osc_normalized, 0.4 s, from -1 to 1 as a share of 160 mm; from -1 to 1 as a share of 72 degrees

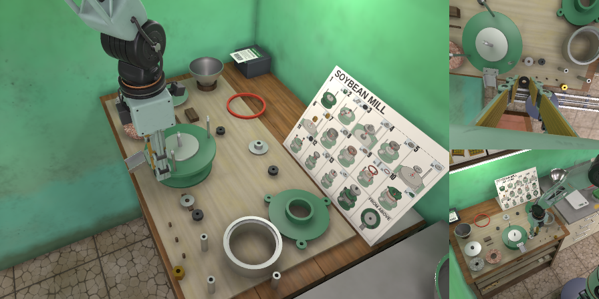R 574 347 183, 0 0 -100, 0 -100 0, 31. Base. Camera 463 -241 835, 31 62 -72, 90 -44 0

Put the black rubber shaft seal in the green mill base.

[0.301, 0.403, 0.202, 0.000, 0.000, 0.000, 0.79, 0.000, 0.000, 0.000]
